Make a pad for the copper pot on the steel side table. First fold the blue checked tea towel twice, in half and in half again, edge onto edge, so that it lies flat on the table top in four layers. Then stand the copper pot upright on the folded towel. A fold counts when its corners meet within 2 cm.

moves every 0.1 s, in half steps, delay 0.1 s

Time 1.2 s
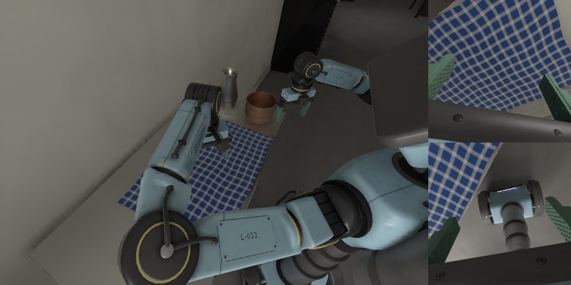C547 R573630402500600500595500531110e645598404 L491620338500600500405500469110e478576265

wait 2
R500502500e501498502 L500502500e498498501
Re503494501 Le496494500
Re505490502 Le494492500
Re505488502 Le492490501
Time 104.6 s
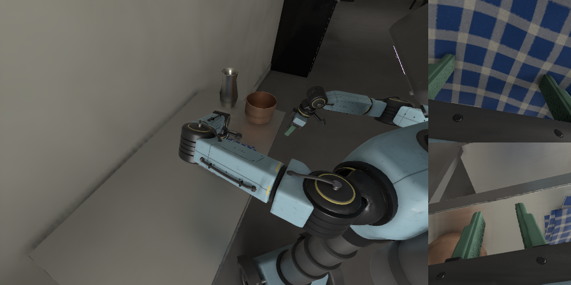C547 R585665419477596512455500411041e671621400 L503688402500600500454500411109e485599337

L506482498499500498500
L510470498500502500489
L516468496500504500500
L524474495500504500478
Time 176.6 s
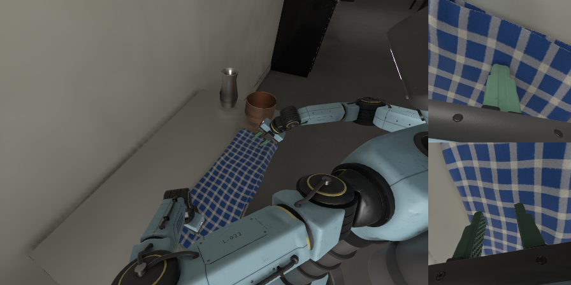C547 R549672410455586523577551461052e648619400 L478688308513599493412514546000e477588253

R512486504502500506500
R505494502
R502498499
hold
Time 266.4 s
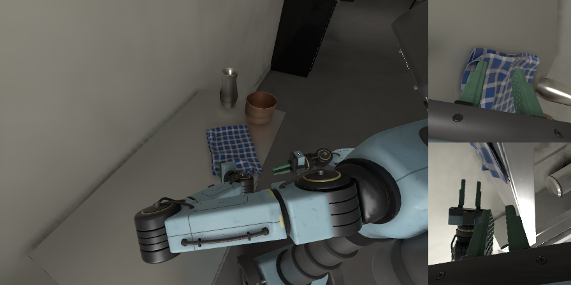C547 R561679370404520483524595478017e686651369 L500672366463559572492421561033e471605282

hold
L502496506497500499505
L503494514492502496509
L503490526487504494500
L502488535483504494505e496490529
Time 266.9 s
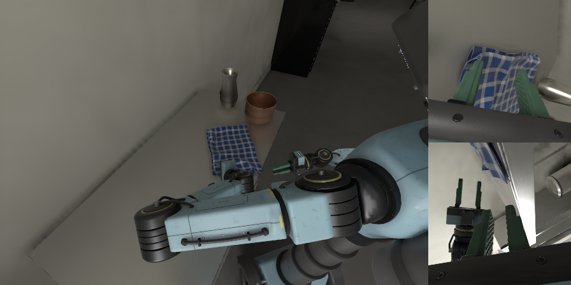C547 R561679370404520483524595478017e686651369 L500671368465563570491424564042e470604284

L505488543478504491500
L507488548473506491504
L509490552471506491500
L507492553472506489505
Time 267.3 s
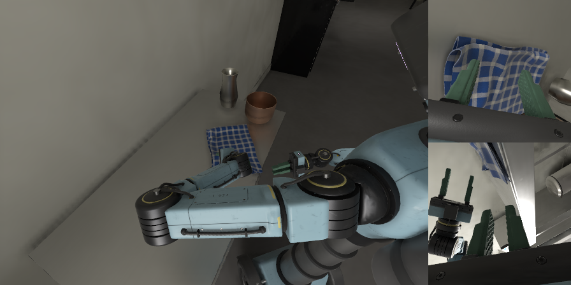C547 R561679370404520483524595478017e686651370 L501668378472576559490437577051e470603294

L509496554472506489500
L509500554472504489505
L509502554472504489500
L510502556472504489504
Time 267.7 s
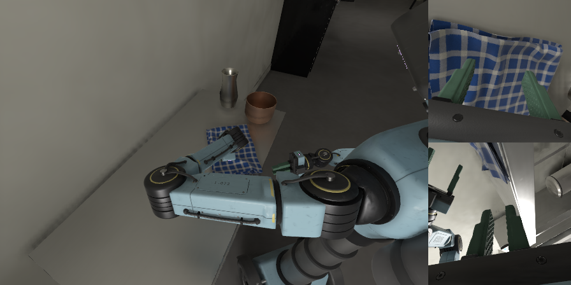C547 R561679370404520483524595478017e686651370 L503668390481588542488455589061e472602309

L512506562472502489500
L512510568472502487505
L509516565472502487500
L509520560472502489504
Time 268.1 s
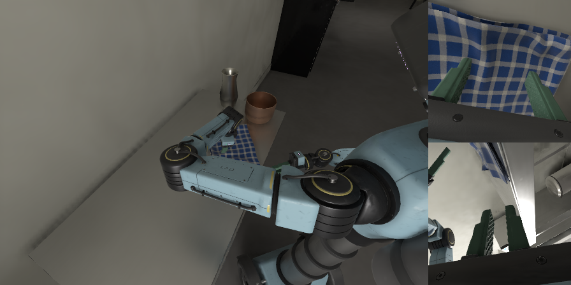C547 R561679370404520483524595478017e686651370 L505669404490597523487476596070e480604327

L510524552475500490500
L509526541480500492505
L507530530487500494500
L503532520490500495504
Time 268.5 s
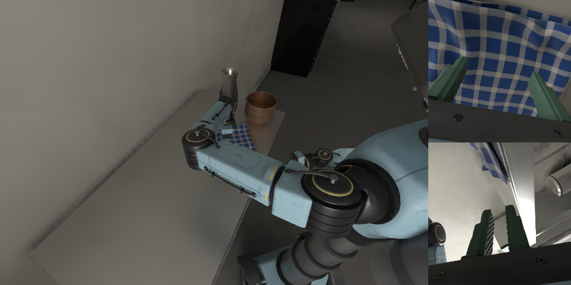C547 R561679370404520483524595478017e686651370 L508675414497600506487494599079e490606341

L500532513492500496500
L501530508495500498505e521508516
L501524504
L500516500
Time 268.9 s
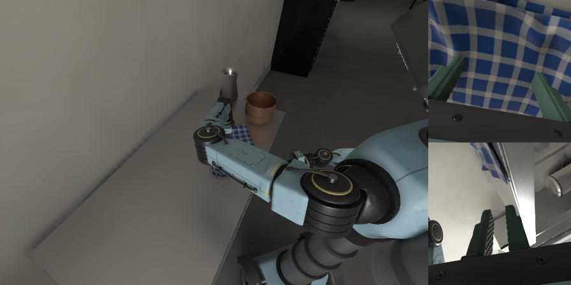C547 R561679370404520483524595478017e686651369 L508681417500600500487500599088e495609345

L499510498
hold
hold
hold
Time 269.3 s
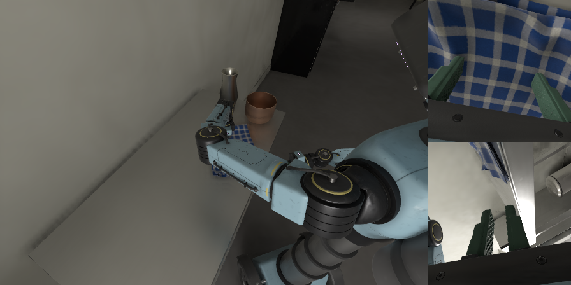C547 R561679370404520483524595478017e686651369 L508683417500600500487500599088e496609345

L500502500
L502508499
L502512499
L500512500
L498512501
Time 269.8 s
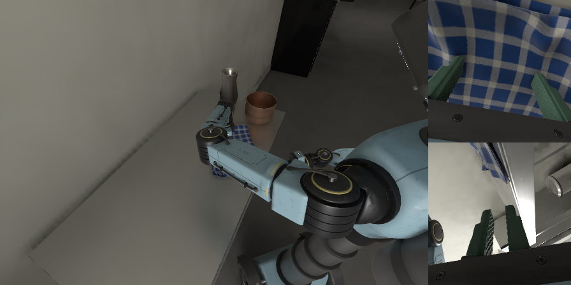C547 R561679370404520483524595478017e686651369 L508685416500600500487500599088e496610345

L500512500
L500512500
L500510500
L500510500
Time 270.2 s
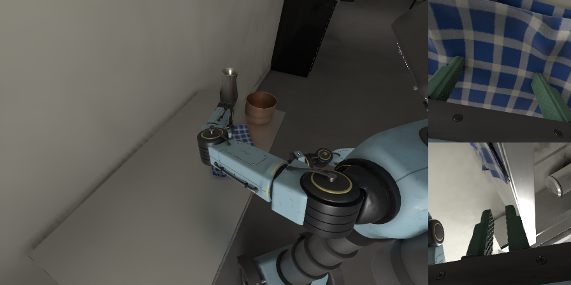C547 R561679370404520483524595478017e686651369 L508688416500600500487500599088e497612345

L499510498
L500500500
hold
hold
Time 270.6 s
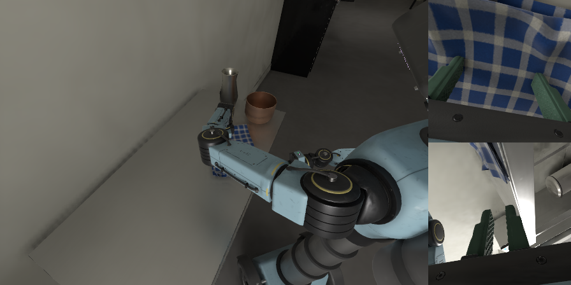C547 R561679370404520483524595478017e686651369 L508688417500600500487500599088e497612346

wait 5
L500502500
L500504500
hold
L498502501
L496504501
L493504505
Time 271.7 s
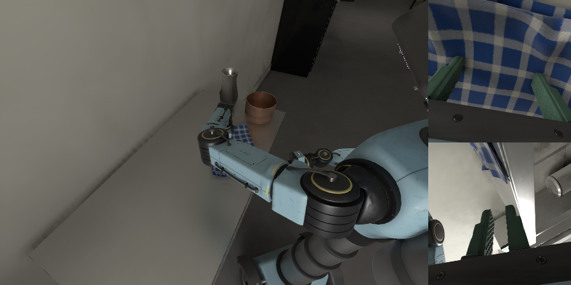C547 R561679370404520483524595478017e686651369 L508688417500600500487500599088e497612346

L491504505
L489504504
L489502504
L489502504
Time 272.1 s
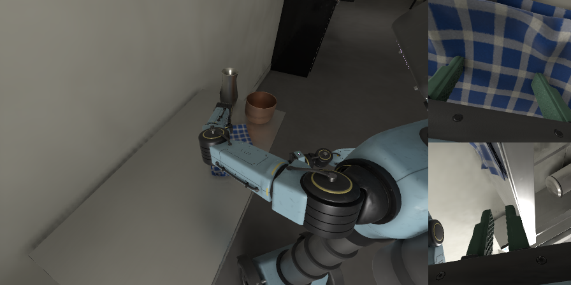C547 R561679370404520483524595478017e686651369 L506688418500600500487500599088e498612346

L489504506
L489504506
L489502506
L489502504
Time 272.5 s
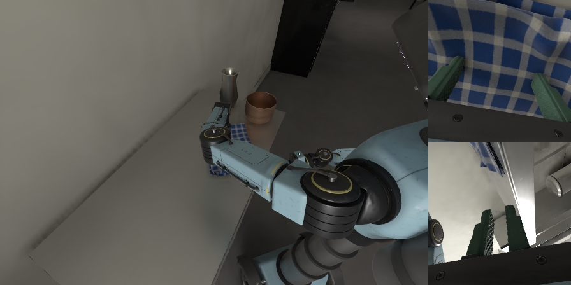C547 R561679370404520483524595478017e686651369 L504688419500600500487500599088e499612347

L489504504
L489504506
L491502505
L492504503
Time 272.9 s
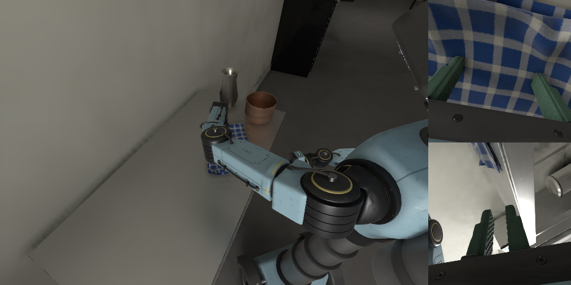C547 R561679370404520483524595478017e686651369 L502688420500600500487500599088e500612348

L494504502
hold
hold
L500496500
L498488501503500501500
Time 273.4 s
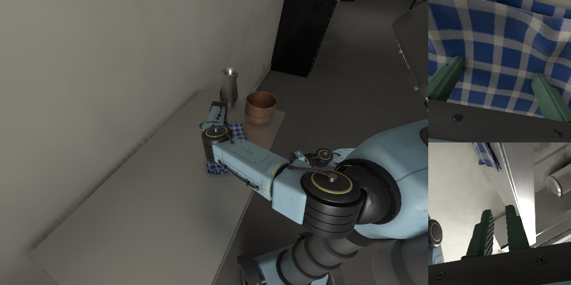C547 R561679370404520483524595478017e686651369 L502688420500600500487500599088e500612348

L497476503505500502500
L495468504507498502484
L493466509510500503500
L488468515512500504470
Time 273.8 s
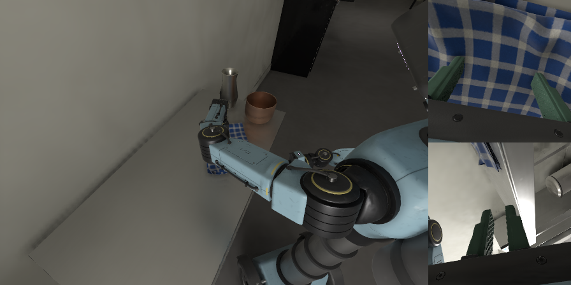C547 R561679370404520483524595478017e686651369 L501682420499600504486496599073e496609346

L484472521515500505500
L478474527517500505469
L474476533519498506500
L470478539520498508475
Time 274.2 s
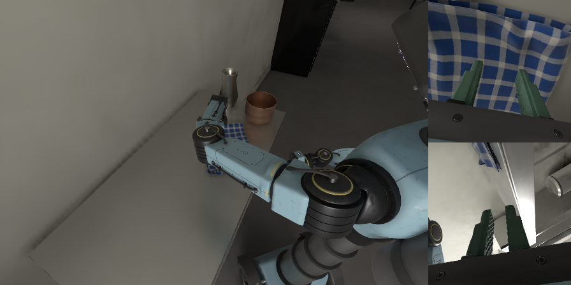C547 R561679370404520483524595478017e686651369 L497676426495599516487484598029e493607344

L467486538520500508500
L468492535518500508495
L471504532515498507500
L476510532513498506500
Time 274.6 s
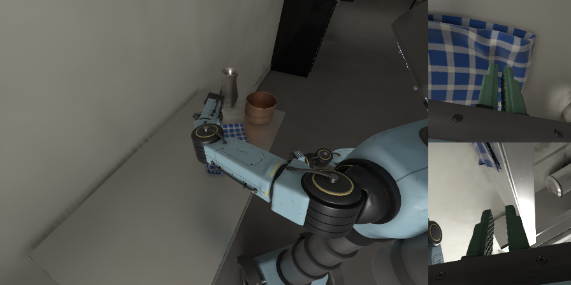C547 R561679370404520483524595478017e686651369 L490674434489595529488470594006e494607344

L478514527510498505500
L482514521510498505500
L488514513508500504500
L495512508505500502500
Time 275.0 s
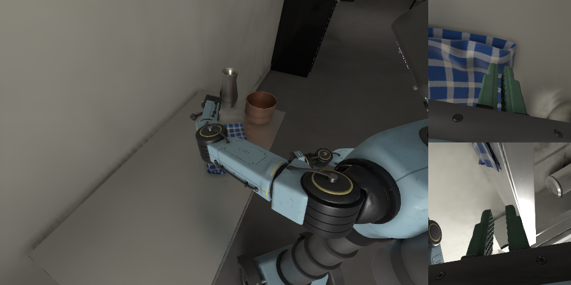C547 R561679370404520483524595478017e686651369 L486677439485592536487462592006e497609346

L498506507
hold
hold
hold
